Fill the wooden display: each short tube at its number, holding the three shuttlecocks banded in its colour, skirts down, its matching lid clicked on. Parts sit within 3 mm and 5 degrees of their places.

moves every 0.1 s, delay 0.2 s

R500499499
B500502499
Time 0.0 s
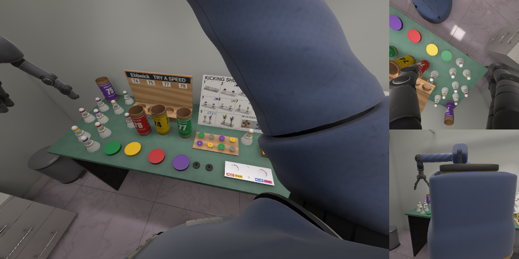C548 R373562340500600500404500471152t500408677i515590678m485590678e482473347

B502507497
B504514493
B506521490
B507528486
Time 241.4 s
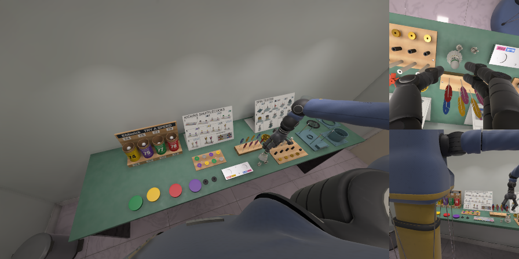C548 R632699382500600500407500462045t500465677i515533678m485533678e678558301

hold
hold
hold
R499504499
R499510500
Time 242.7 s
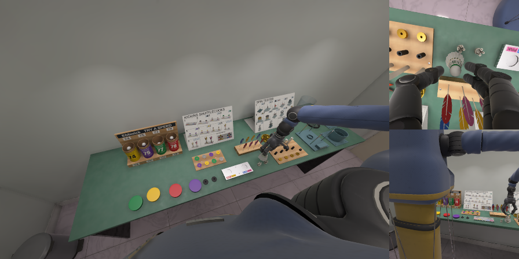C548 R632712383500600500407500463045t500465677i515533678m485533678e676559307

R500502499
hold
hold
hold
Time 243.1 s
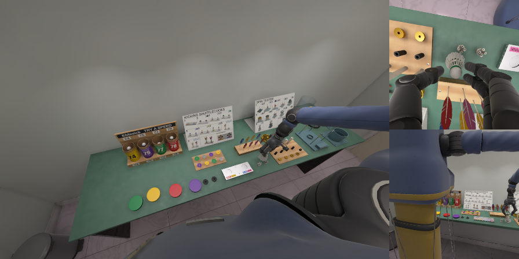C548 R632713383500600500407500463045t500465677i515533678m485533678e675559308

hold
hold
R499497498
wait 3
Rt500506499i500496500m500494499
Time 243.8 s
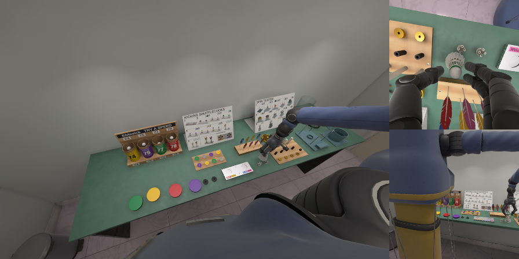C548 R632713382500600500407500463045t500465677i515533678m485533678e675559308

R498498499
Rt500506500i500496501m500494500
Rt500505500i500496500m500496500
Rt500504500i500495500m500496500
Rt500505500i500494500m500495500
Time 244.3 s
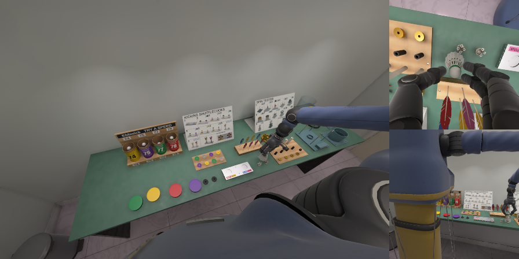C548 R631713382500600500407500463032t500473677i515528678m485526678e675559308

Rt500505500i500495500m500495500
Rt500505500i500495500m500496500
Rt500505500i500495500m500495500
Rt500505500i500495500m500495500
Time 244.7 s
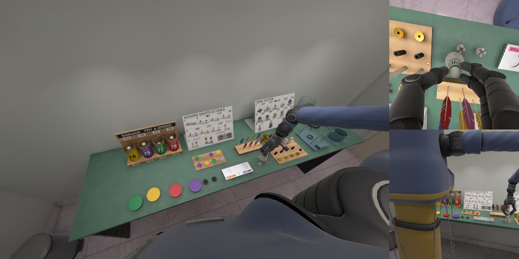C548 R631713382500600500407500463022t500478677i515522678m485522678e675559308

Rt500501500i500499500m500499500
Rt500502499i500498499m500499499
hold
hold
Ri500499499
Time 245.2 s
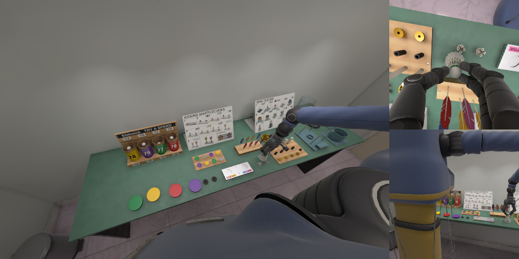C548 R631712383500600500407500463020t500479677i515521678m485520678e675559308

hold
R499497498
R500489498
R500480499
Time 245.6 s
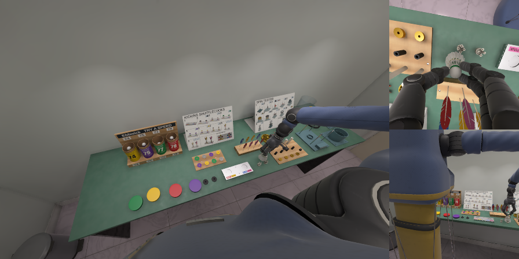C548 R631712382500600500407500462020t500479677i515521678m485521678e675559308

R500471498
R500465499
R499456499
R499448499
